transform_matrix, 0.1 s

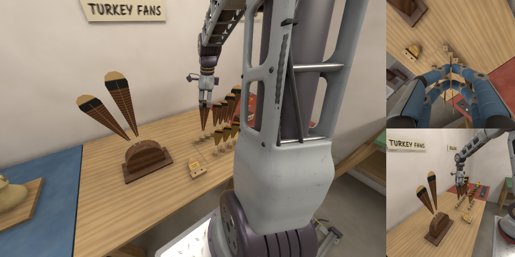R 733 -191 263, 0 0 -100, 76 -64 0, 0, tips 19 -5 146, 18 7 146, -18 5 145, -18 -6 145. Base. Camera 276 147 590, 65 -38 -65, -51 -86 0
matrix: 0.645 0.764 -0.001 0.733 0.764 -0.645 -0.001 -0.191 -0.001 0.000 -1.000 0.263; gripper: 0.000; thumb: 0.019 -0.005 0.146; index: 0.018 0.007 0.146; middle: -0.018 0.005 0.145; ring: -0.018 -0.006 0.145
base: 0.000 0.000 0.000

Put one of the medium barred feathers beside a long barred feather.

matrix: 0.645 0.764 -0.002 0.733 0.764 -0.645 -0.001 -0.190 -0.002 0.000 -1.000 0.268; thumb: 0.018 0.023 0.127; index: 0.018 -0.033 0.116; middle: -0.018 -0.032 0.117; ring: -0.018 0.031 0.118
